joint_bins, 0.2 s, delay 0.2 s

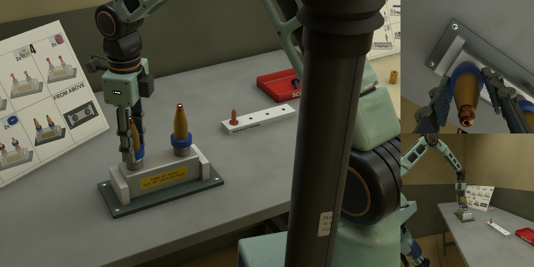R joints -24 35 13 95 -10 51 -22, 464 287 129, 0 0 -100, 89 -46 0, 46. Torso joints 404. Base. Camera -475 335 775, 82 -17 -55, -21 -98 -2

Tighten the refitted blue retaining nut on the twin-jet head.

112 128 107 127 143 128 207 66 128 128 128 128
